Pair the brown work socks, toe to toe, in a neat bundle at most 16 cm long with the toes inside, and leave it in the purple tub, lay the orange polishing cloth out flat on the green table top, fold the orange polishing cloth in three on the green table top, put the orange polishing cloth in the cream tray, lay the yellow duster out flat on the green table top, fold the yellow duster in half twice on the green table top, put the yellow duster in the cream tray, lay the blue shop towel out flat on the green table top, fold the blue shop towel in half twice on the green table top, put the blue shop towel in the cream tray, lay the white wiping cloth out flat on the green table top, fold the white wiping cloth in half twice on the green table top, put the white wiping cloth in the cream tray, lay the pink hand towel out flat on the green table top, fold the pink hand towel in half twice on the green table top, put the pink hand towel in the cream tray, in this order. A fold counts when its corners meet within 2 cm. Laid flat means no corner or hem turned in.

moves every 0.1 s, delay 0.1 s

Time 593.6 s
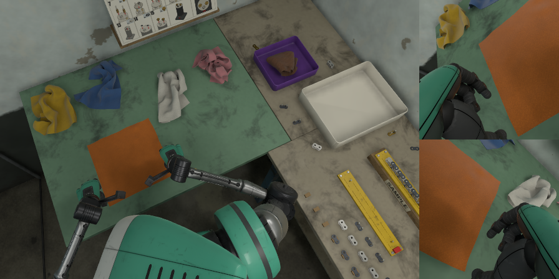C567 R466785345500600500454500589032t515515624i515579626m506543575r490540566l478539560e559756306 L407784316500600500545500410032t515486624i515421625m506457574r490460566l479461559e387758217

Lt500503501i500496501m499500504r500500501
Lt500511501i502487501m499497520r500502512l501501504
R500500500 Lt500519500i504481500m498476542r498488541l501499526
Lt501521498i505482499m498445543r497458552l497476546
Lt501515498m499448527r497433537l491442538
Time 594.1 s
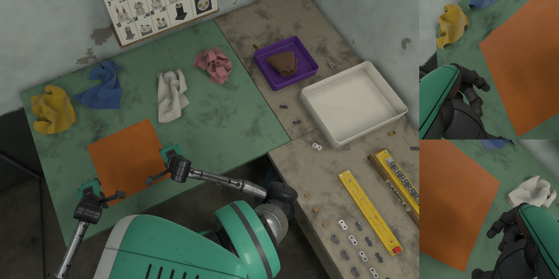C567 R466785346500600500454500589032t515515624i515579626m506543575r490540566l478539560e559756306 L407784316500600500544500410073t515504625i519401626m504432619r488447609l479459590e387758217

Li502493499m500464507r500455514l492442515
Lm500484500r501479500l497466498
Lm500493499r500490498l501487495
L500500500t500498501i500503501m500503500r500498498l501497499
R498502502 L502502502t500496501i500504501m500504500
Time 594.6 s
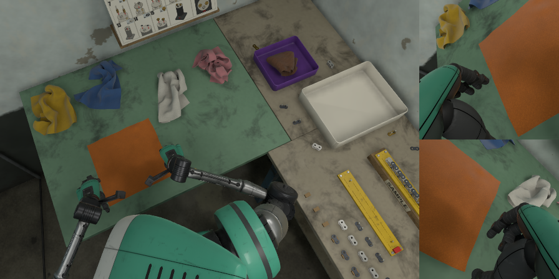C567 R466785345500600500454500589032t515515624i515579626m506543575r490540566l478539560e559756306 L407784316500600500544500410096t515512623i521396625m504395625r488396622l473401605e387758217

R496505503501500501500t501501500 L504505503501499500500t500493501i500504500m500506500r500504500l499501500
R494506504 L505506504t500493501i500502500m500504500r500505500l500503502
R495507504i500499500 L504506504t500493501i501501499m500506500r500508500l500505502
R495507504500499500500t500501500 L504507504t500491500i501504498m500510500r500510500l500507503
R496507503 L503507504i500492498m500512500r500506500l500508503
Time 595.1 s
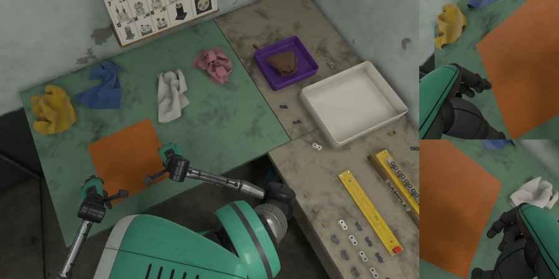C567 R464788347499600500454499589030t515515624i515578626m506543575r490540566l478539560e557757306 L409787318500600501545501411079t515500626i521407628m504406625r488407621l472406607e389760218

R497507502501499500500i500499500 L503507503501500501500i500490497m500511500r500505500l500508502
R497507502 L502507502t499496499m500506500r500507500l500507501
R498508501t500505500i500495500m500500499r500501499l501500499 L502508501t499490500m500505500r500512500l500505500
R499508500t500501500i500499500r500501500l501500500 L501508501t500489500m500505500r500506500l500504500
R500508500 L501508500t500491500m500505500r500505500l500504500
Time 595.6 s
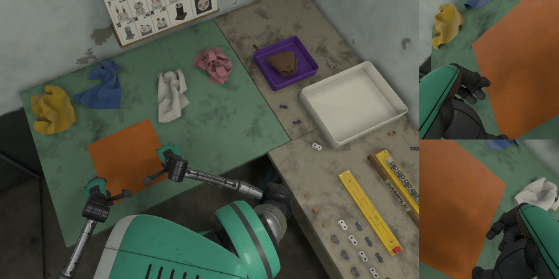C567 R463792348499600501453498588026t515518624i515575626m506543574r490540566l479539559e556758305 L410791319499600501545502411063t515488625i521401626m504419626r488420622l472417609e390760218

R500508500 L501509500t500498500m500505500r500503500
R500509500m500500501 L500509500t500498500
R500510500501500501500 L500509500t500498500i500498500m500501500r500493500l500493500
R500509500 L500508499t500500499i500497499r499500500l500501500
R500508500500500500500 L500508500t500499500i500503499r500502500
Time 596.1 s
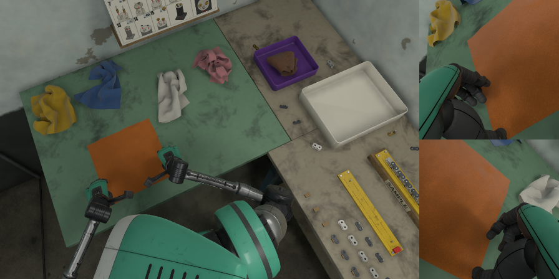C567 R463797348498600502453497588028t515517624i515577626m506543575r490541566l479539560e557759303 L410796319499600501545502411058t515484624i521399626m504423626r488418622l472416610e391761217

R500507500 L500507500i500510500l500503500
R500506500 L500506500i500511500l500501500
R500505500 L500505500i500511500
R500503500 L500504500i500510500
Li500510500
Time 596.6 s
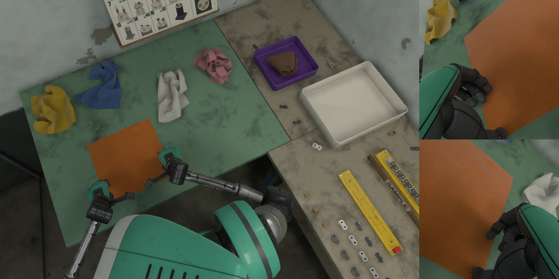C567 R462799348499600502453498588028t515517624i515577626m506543575r490541566l479539560e557759303 L410799319499600502545502411049t515483625i521416626m504423626r488422622l472421610e392761216

R500503500 Lt500497500i500498500m500502500r500501500
L500501500t500492499i500499500m500504499r500502500l500502500
Lt501487498i500501500m500506499r500503500
Li500504499
Li500503499m500503500r500503500l500503500
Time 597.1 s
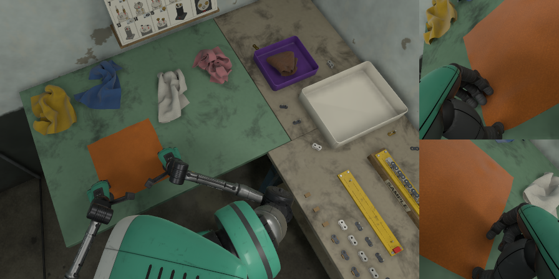C567 R462799348499600501453498588028t515517624i515576626m506543575r490541566l479539560e557759303 L410799319499600501545502411033t516472623i521419626m504428625r488425622l472423610e392761216

Lt500499500i500502500m500503500r500504500l500504500
Rt500502501i500498500 Lt499501500
Rt500504500i500495499m500500499 Lt499503501i500501500m500500501r500501500
Rt501509499i501491499m500500497r500500497l500500498 Lt499507501i500503500m500496500r500498500l501498500
Rt501502500i500501500m499500500r500499500l500499500 Lt500509501i500504500m500494500r500496500l501496500
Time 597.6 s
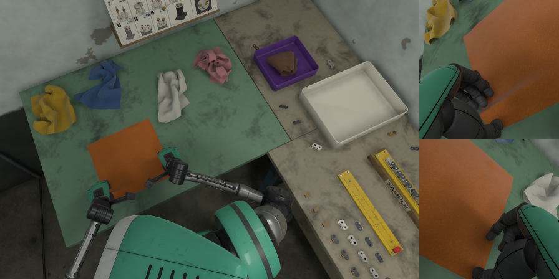C567 R462799348499600501453498588023t515519624i516571625m506543573r490541566l479539559e557759303 L410799319499600502545502411033t515473623i521422625m504430625r488428622l472426610e392761216

Rm500500501r500500501 Lt500509501
Rl500500501 Lt500507501
Rt500500501i499499500 Lt500502500i500502500m500501500r500501500l500501500
Rt500504500i500495500m500500499r500500499 Lt500496500m500501500r500505500l500505500
Rt501508499i501491499m500500497r500500497l500500498 Lt501491499i500503500m500502500
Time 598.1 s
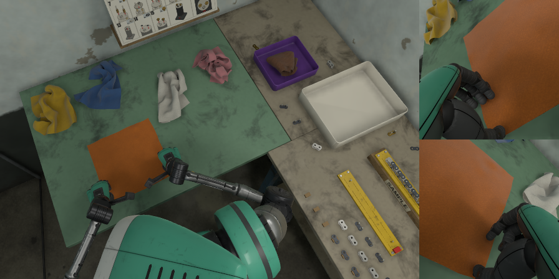C567 R462799348499600501453498588023t515520625i515573625m506543574r490540566l479539560e557759303 L410799319499600501545502411039t515480624i521426625m504426625r488427622l473425610e392761216

Rt500500499i500501500m500500501r500499500l500499500 Lt501487498i500505499m500502500
Rt500501500i499501500m500500502r500500501l500500501 Lt500501500i500502500r500499500l500499500
Rt500499501l500500501 Lt500502501i500501500r500503500l500503500
Rt500501501i500497500 Lt500498500i500502500m500501500r500504500l500504500
R501503500t500506499i501493499m500500498r500500498l500500498
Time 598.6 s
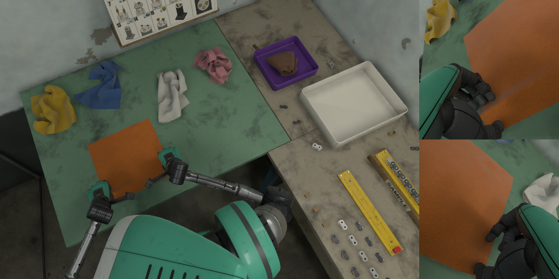C567 R462799348499600501453498588019t515523624i515571625m507543575r490540566l479539560e557759303 L410799319499600501545502411029t515473624i521430625m504428625r488432622l473430610e392761216

Rt501511498i502488498m500500497r500500497l501500497 Lt500503500i500501500m500501500r500498500l500498500
Rt501511498i501490498m500500497r500500497 Lt499505501m500502500
Rt500497501i499505501m500500502r500500502l500500502
Rt499492502m500500502r500500502l500500502 Lt500503501
Ri499506501r500500502 Lt500501500i500499500r500503500l500503500
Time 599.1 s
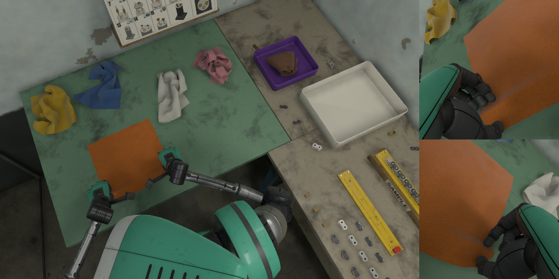C567 R462799348498600502453498588010t515530623i515566625m507543574r490540565l479539559e557759303 L410799319499600501545502411029t515475624i521431625m504430625r488430622l473428610e392761216

Rt499493502i499502501m500500501 Lt500496499i500501500r500505500l500505500
Rt499493502 Lt500499500m500501500r500501500l500501500
Lt500499500i501500500m500500501r500502500l500502500
Rt499493501 Lt500495500i500502500m500501500r500502500
Ri500499500 Lt501491498i500504499m500503499l500503500
Rt500498500i500497499 Lt501490498i500505499r500502500
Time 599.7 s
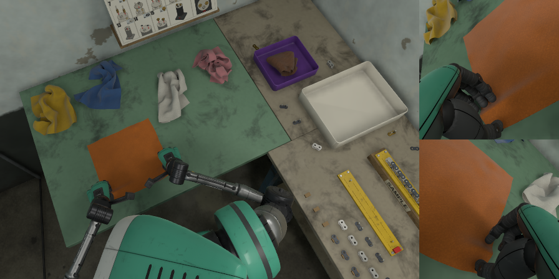C567 R462799349498600502453498588014t515527625i515569626m507543574r490540566l479539559e557759303 L410799319499600501545502411024t515471624i521433625m504431625r488435622l472432610e392761216

Rt500499500 Lt501493498i500505499m500503499r500502500l500503500
Rt501500500 Lt500496499m500502500
Rt501504499i501495499m500501499r500500499 Lm500502500r500502500
Rt501509498i502491498m500500497r500500497l500500498 Lt500498500i500501500m500502500l500501500
Rt501510498i502490498m500500497 Li500502500m500502500r500502500l500502500
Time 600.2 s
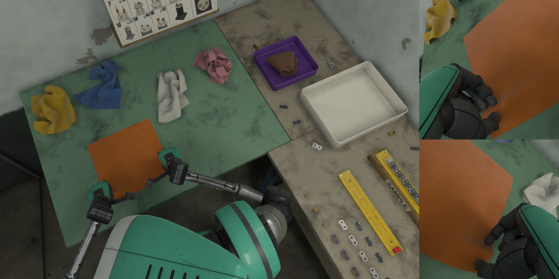C567 R463799348499600501453498588010t515529624i516563624m507543574r490540565l479539559e557759303 L410799319499600501545502411010t516462622i521438624m504435624r488438622l472436610e392761216

Rm500500497r500500497l501500497 Lt500498500
Rt500505499i500496499m500500497r500500497 Li500502500m500502500r500502500l500502500
Rt500504499i500497499m500500497r500500497l501501498 Lt500498500r500502500
Ri500497499m500500497r500500497l500500498 Li500502500m500502500l500502500
Rt500503500m500500497l500500498 Lt500497500i500502500r500502500
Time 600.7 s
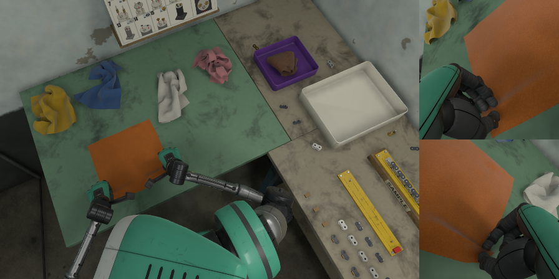C567 R463800348499600502453498588000t516539622i517554622m507543568r490540560l479539555e557759303 L410799319499600501545502411006t516460622i521440624m504438624r488440622l472438610e392761216

Ri500497500m500500497r500501497l500500498 Lt500497499i500503500m500502500
Rm500500497l500501498 Lt500497499m500503500r500502500l500502500
Rt500504499i500496499 Lt500497499i500503499
Ri501495499m500501498r499501499l500501499 Lt500497499i500503499r500502500
Rt500505499l500501499 Lt500497499l501501500
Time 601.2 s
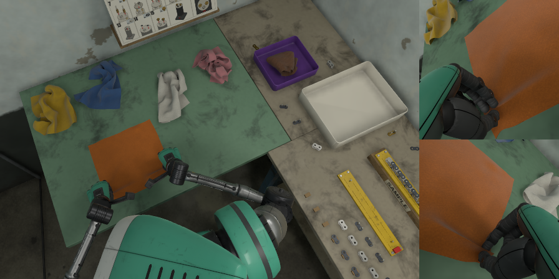C567 R463799348498600502453498588000t516539622i517554623m507544564r490541557l479540552e557759303 L410799319499600502545502411002t516458622i521442624m504441624r488443622l472441610e392761216

Rr500501499 Lt500497499
Ri501494498r500501499l500501499 Li500503499
Rt501506499r500502499 Lm500501499
Lt500497499l500501500
Lm500501500
Rt500507498i501493498
hold
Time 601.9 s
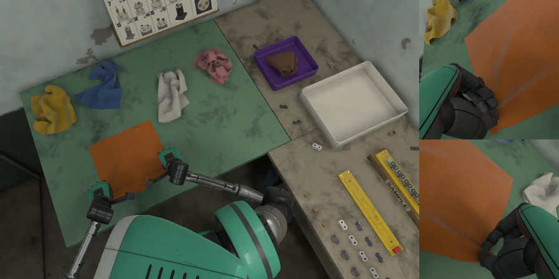C567 R462799348498600502453498588000t516540623i517554624m507544563r490543556l478542551e557759303 L410799319499600502545502411000t516457622i521443624m504442624r488445622l473443610e392761216

Lr500501500
Ri501492497
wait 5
L499501501t500497499
hold
hold
L500501500
hold
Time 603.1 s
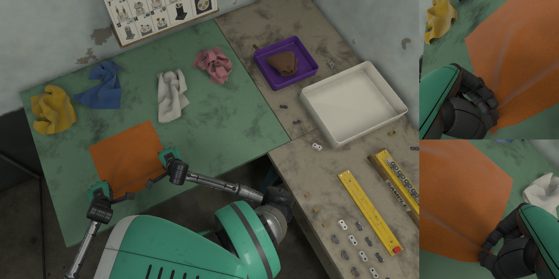C567 R462799348498600502453498588000t516540623i517554624m507544563r490543556l478542551e557759303 L410799319499600502545502411000t516457622i521443624m504442624r488445622l473443610e392761216

R500501500 L500499500
R500498501 L500496501
R499495502 L499493502
R499492502499501500500 L499491502
R499490501 L500491502t499508503i500497502m500499501r500502500l500503500
R499490501 L500491502499500499500t499504503i500500502m500503501r500505500l500506500
